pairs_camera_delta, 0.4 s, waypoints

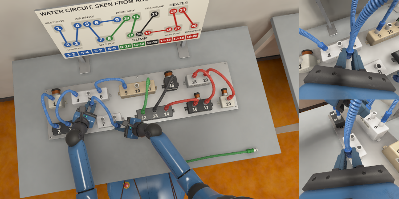R -152 129 1253, -75 -5 66, 17 -98 12, 20. L -284 28 1245, 13 -61 78, 92 36 13, 20. Base. Camera 1361, 0 -21 -98

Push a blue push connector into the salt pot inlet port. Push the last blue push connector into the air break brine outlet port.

R: position x=-58 y=-28 z=-8 rotation rx=-1.0 ry=-10.5 rz=+5.9 grip=-20 | L: position x=-21 y=-48 z=-3 rotation rx=+9.6 ry=+8.1 rz=-10.5 grip=-20 | base forward=+0 left=+0 turn_left=+0.0
